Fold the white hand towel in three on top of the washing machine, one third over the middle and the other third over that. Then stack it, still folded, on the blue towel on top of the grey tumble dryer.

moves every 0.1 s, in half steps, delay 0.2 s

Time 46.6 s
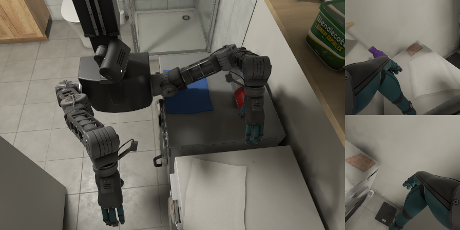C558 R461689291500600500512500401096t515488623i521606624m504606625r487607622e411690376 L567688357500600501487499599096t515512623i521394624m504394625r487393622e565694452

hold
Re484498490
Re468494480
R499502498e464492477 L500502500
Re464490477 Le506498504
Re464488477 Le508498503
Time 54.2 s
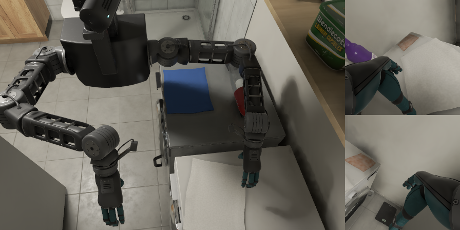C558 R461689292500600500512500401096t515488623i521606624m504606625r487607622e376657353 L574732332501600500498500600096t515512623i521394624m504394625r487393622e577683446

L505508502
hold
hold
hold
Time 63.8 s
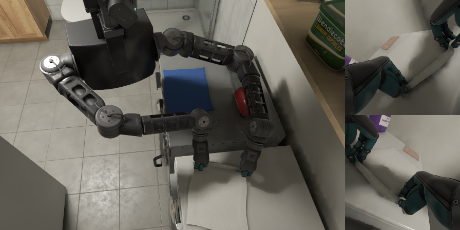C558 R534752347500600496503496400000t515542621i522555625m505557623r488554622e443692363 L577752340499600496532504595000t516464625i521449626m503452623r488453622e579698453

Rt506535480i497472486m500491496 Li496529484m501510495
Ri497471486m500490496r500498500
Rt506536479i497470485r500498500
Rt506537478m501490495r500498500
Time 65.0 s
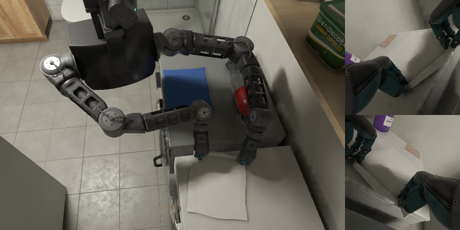C558 R535751358500600499502499400000t515541623i522554627m503554624r488547622e444701367 L579751354500600499532501595000t518463625i522449626m508451624r488453622e580694465

hold
R497498508501498502500t506540476e498476492 L498498510500496500500
R488494517501494502500m501489494e493466481 L489492523503494501500
R481490520502492499500e486478476 L484490535503492501500
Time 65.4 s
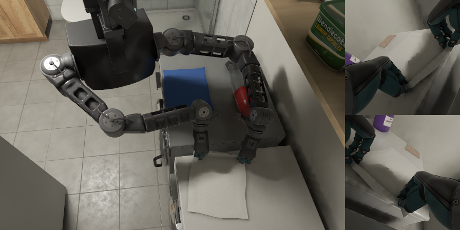C558 R535751358500600499503499400000t515541623i522553627m504553624r488547622e444699367 L579751354500600499532501595000t518463625i522449626m508451624r488453622e580693466

R479490521502490499500 L483490537500490500500
R481490520503490501500 L484492535502490499500
R485492519503492501500 L485492529503492501500
R490494512 L492494520
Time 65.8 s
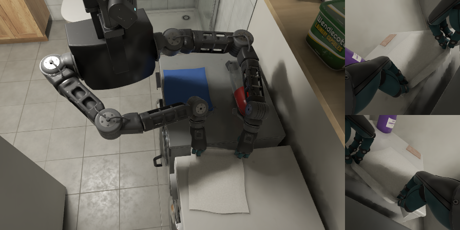C558 R531748363501600499509499400000t515541623i522554627m504553625r488547622e441696362 L575749361500600500525500597000t518463625i522449626m508451624r488453622e580689474

hold
hold
L499500498
hold
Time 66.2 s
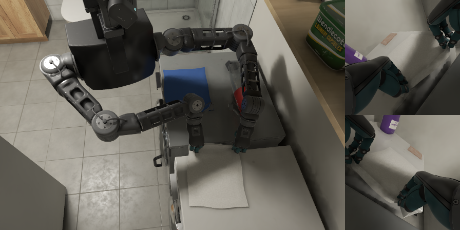C558 R530747365500600500512500401000t516541623i522554627m504553625r488547622e440696361 L574748365499600501523500597000t517463625i522449626m508451624r488453622e579687476

R498498496503498501500 L499496498502498499500
R499484480512494501500 L500482487511496499500
R499468461521492498500e477470471 L499466471521494498500
R499464447529494499500e472468469 L499460458530492498500
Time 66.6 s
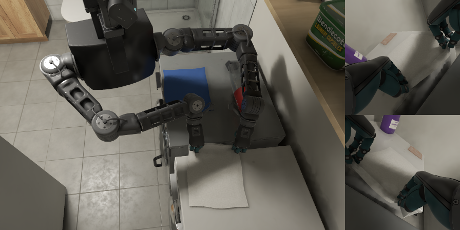C558 R530747364500600502513502401000t516541623i522554627m504553625r488547622e439696360 L573747365500600502522498598000t517463625i522449626m508451624r488453622e580688474

R498470445533496499500e477476476 L499468453535494499500
R499480447536498500500e478480482 L500478451535498499500
R499486447536500500500e488480488 L501484448535500499500
R500498445536500500500e497482495 L500496446535500499500
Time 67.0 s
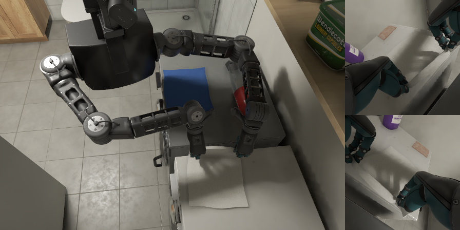C558 R529740355500597524517524404000t516541623i522554627m504553624r488547622e434690354 L573740356499597525518476595000t517463625i522449626m508451624r488453622e580693453

R500510445533500499500e504490500 L500508445533500499500
R500524445530500498500e512502507 L500522445530500498500
R500532446527500500500e519510520 L499532447527500500500
R499534453522500500500 L499534453521500498500
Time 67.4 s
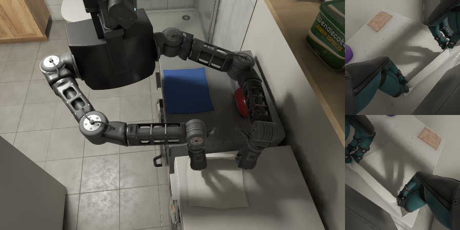C558 R529740344500588548517547414000t516541623i522554627m504553624r488547622e434688355 L573740345499587549518452586000t518463625i522449626m508451624r488453622e573694428

R499530462518500500500 L501528462517502498500
R499518480 L501516479
R501506493502502499500 L502504495504500498500
R500502500
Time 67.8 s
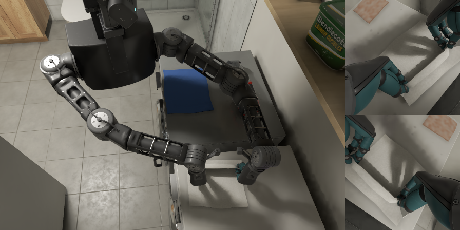C558 R529746335500579561517560422000t516541623i522554627m504553624r488547622e441690360 L573745337499579562518440578000t518463625i522449626m508451624r488453622e564694413

R500502500500500500500 L500502500
hold
hold
hold
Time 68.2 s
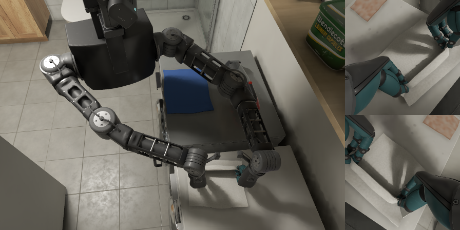C558 R529747335500579561517561422000t516541623i522554627m504553624r488547622e441690360 L573746337500578562517439577000t518463625i522449626m508451624r488453622e564694413

hold
R499498498t505537478i496470485m500491495r500501500 L499500498t504457475i496526486m497509494r500498500
Rt502518491i498488494m500503499r499512502 L501500497t501477489i498509495m497498498r499487501
R499498498t500489500i499513499m500519501r499524502 L500500496t498507499i499484500m499484501r499478501
R499498498t500473501i499524499m501524501r499534501 L500502496t498524500i499475500m500472502r499468501
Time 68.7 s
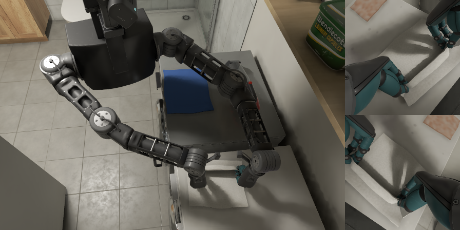C558 R529747335500579561517560422000t515541623i522554627m504553624r488548622e441690360 L573746336500578562517439577000t517463624i522448626m505451624r488452622e563694412

R500498496t500468502i499522499m500522501r501521498 L499502494t498529501i499478499m500473502r501479499
Rt500479501i499517499r501510498 L499502494t499520501i500483499r501488498
Rt500493500i500506499m500504500r501502498 L500500496t500507500i500493499
R501498497497500499500t500501500i500502500 L501500493496500500500t501500500i500498500
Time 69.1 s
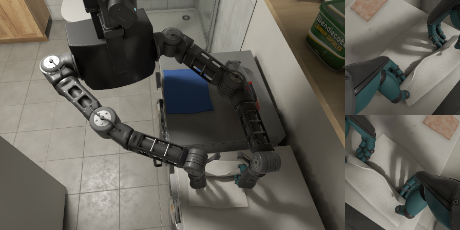C558 R529746334500579561517561422047t515515624i521577626m504579625r487580622e441689361 L573746335500578562517439577047t515485624i521424626m505422625r487421622e562694411

R500492487487500500500m500501500 L500496482485500501500t500499500
R498486474476500501500t500501500 L500492473474500502500t500499500
R498484468469500500500 L499488467469500500500
R499486467466500499500 L499486462466502499500
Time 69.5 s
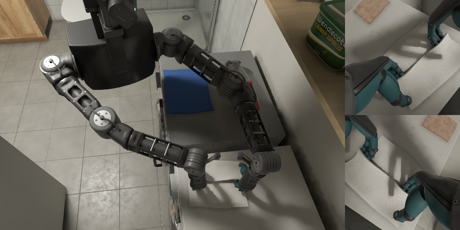C558 R529745332500583556517555418052t515513624i521580625m504580625r488581621e439688359 L573746332500583556518445582053t515487624i521420625m505419625r487419621e564695413

R499486461467500501500 L499486456467502501500
R500486455469500500500 L500486451469500500500
R500488446469500500500 L500486446467498501500
R499490443467500501500 L498492441467500501500
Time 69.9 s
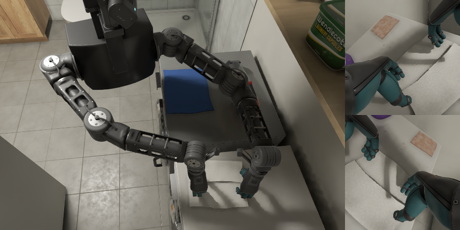C558 R529742323500594534517533407052t515513624i521580625m504581625r488581621e437685356 L573743322500594534518466592053t515487624i521420625m505419625r487419621e566696416

R499502438469502500500 L500504436467500501500
R500516436471500501500 L500516436471500501500e484512481
R499528453482500500500e511528513 L500528455482500500500e485510483
R503530479491500500500e508530512 L500532478491500500500
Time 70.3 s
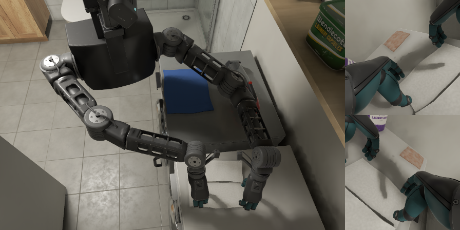C558 R529742309500599511516511402052t515513624i521580625m504581625r488581621e438684358 L573743308500599511518490598053t515487624i521420625m505419625r487419621e563699413

R501522493 L498522492
hold
L502498499
R500500500
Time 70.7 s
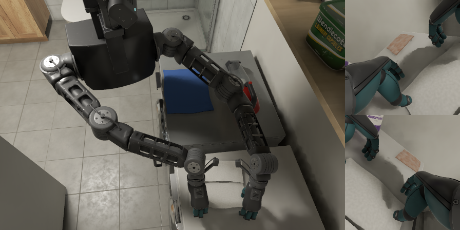C558 R529747304500600505516505401052t515513624i521580625m504581625r488581621e440688359 L573748303500600505519495598053t515487624i521420625m505419625r487419621e562701412

R498502501 L501502502
R496512502502498499500 L496510506502498499500
R493520504 L494518510502496499500
R493522504500498500500 L495522509
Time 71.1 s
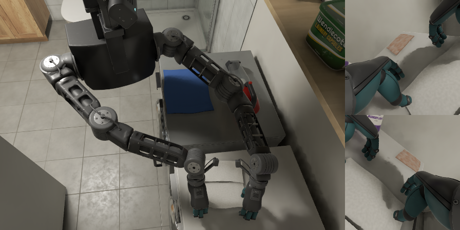C558 R529747304500600505517505401052t515513624i521580625m504581625r488581621e439689359 L573748303500600505518495598053t515487624i521420625m505419625r487419621e562701412

R497518504 L498518505
R501512502 L498512501
R500508500 L498508501
R501508502 L498508501
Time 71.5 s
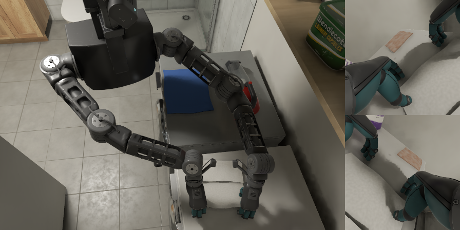C558 R528751304500600505518505402052t515513624i521580625m504581625r488581621e438690358 L572752305500600505517495598053t515487624i521420625m505419625r487419621e563703414

R499508503 L498510501m499500500
Lm499500500
Ri501502500
Lt500498500i500498500
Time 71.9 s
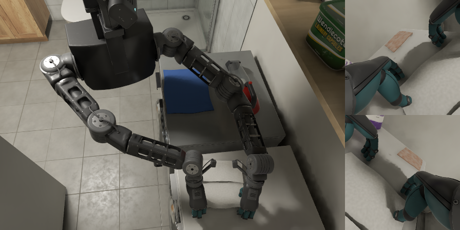C558 R528752304500600504518504402051t515513624i520579625m504580625r488581621e437691357 L572753305500600505517495598053t515488624i521421625m504420625r487419621e563703414

hold
Ri501503500m500500501 Lm500500501
Li500497500
Rt500505501i500496501m500496501r500495500 Lt500494500i500504501m500505501r500505500
Rt500505500m500495500 Li500505500m500505500
Rt500505500m500495500r500495500 Li500505500m500505500r500505500
Rt500505500i500494500m500495500r500495500 Lt500495500i500506500m500506500r500505500
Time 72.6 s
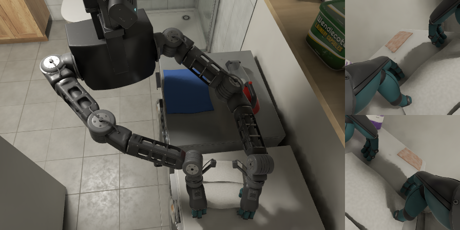C558 R528751304500600504518504402048t515515625i521579626m504577625r488577621e437691357 L572753304500600505517495598048t515485625i521423626m504423626r487423621e563703414

Rt500504500m500495500 Lm500505500r500505500
Rt500504500i500493499m500495500r500496500 Lt500495500i500506500m500505500r500505500
Rt500505500i500493499m500495500r500496500 Lt500495500i500507500m500505500r500505500
Rt500505500i500493500m500495500r500496500 Lt500495500i500507500m500505500r500504500
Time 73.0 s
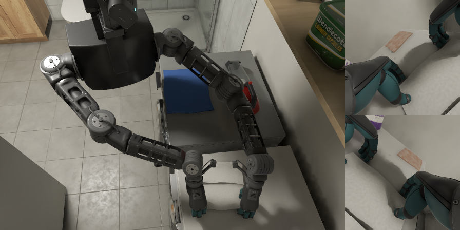C558 R528751304500600504518504402039t515519625i521576626m504571625r488572621e437691357 L572753304500600505517495598040t515482625i521427626m504429625r487428621e562703414

Rt500505500m500495500r500496500 Lt500494500i500507500m500505500r500504500
Rt500506500i500495500m500495500r500496500 Lt501494500i500508499m500505500r500504500
Rt500507500i500493500m500495500r500496500 Lt501493500i500508499m500505500r500504500
Rt500507499i500493499m500494499r500496500 Lt501493500i500507500m500506500r500504500
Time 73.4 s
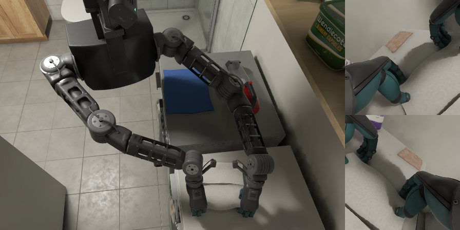C558 R528751304500600505518505402031t515522625i521571626m504566626r488567621e437691357 L572753305500600505517495598029t514479625i521434626m504436626r487434621e562703414

Rt500503499i500493499m500494499r500496500 Lt500492500i500505500m500506500r500504500
Ri500493500m500495500r500496500 Lt500496499i500506500m500506500r500504500
Rm500495500r500496500 L498508501i500507500m500506500r500505500
Ri500495500m500495500r500496500 Li500506500m500506500r500505500
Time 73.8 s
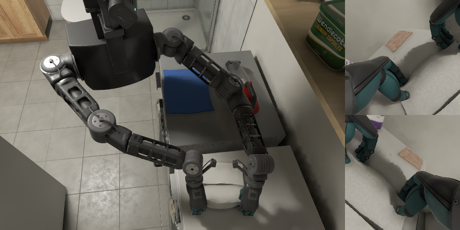C558 R528752304500600505518505402020t514525624i521562625m504559625r488562621e438691358 L572753305500600506517494598017t514475625i521442626m504443626r487439621e562703414

Ri499493500m500495500r500496500 Li500507499m500506500r500505500
Ri499493499m500495500r500496500 Li500507498m500506499r500505500
Ri500493499m500495500r500496500 Lt501490498m500503498r500509500
Ri500493499m500494500r500496500 L497510504t503472492i498513494m501506496r500508500
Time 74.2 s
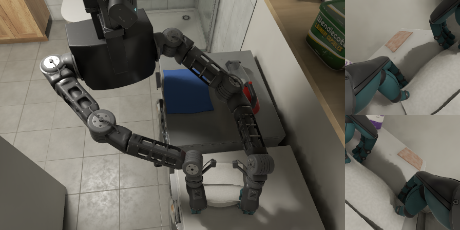C558 R528752304500600505518505402015t515525624i521556626m504553626r488557621e438691358 L572753305500600506517494598009t514475624i521451625m504450626r487445622e562703414

Rm500495500r500496500 Lt505459482i497520489m501510494
Ri500494499r500495500 L498508501t507457478i499524487m501511494
R499508503t501512498i499494498m500497498r500494500 Lt507458477i500525486m500512493
Rt503530491i498485493m501492495 Lt507458477m499513493
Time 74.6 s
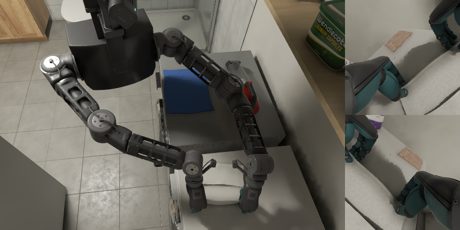C558 R528752304500600505518505402009t515525624i521550626m504548626r488552621e438691358 L572753305500600505517495598002t514468624i520452625m506452624r487453622e562703414

R497508504t506544481i497478488m502487493 Lt507457477i497526485m500514493
Rt506543477i497478487m502487493 Lt507456477m501515493
Rt505537479 L497510504
Rt507531482i497480488m501492494 Lt507455476
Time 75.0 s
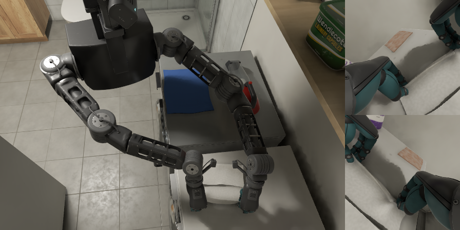C558 R528752304500600505518505402000t513542621i521543623m504542623r488547621e437691358 L572753305500600505517495598001t515468624i521452625m504453625r487453622e562703414

Rt507531482
Rt508532481i497479487
hold
R498500501t507531482i497480488m501490494
R498492501t505519491i499493496m500501499r499508502
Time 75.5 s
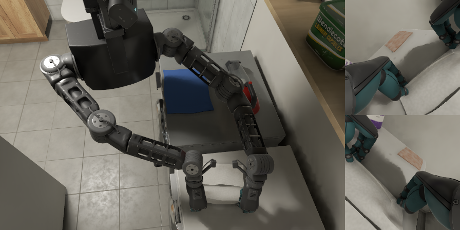C558 R528752304500600505518505402000t513544620i521543623m505544623r488547621e437691358 L572753305500600505517495598001t515468624i521452625m504453625r487453622e563703414

R497486504t503492502i501516503m499518502r499518502
R499482503t502471504i502530503m499530503r500527501
R500482500t502467504i501528501m499531502r500525499
R500486500t501477502i500522500m501518500r501516498
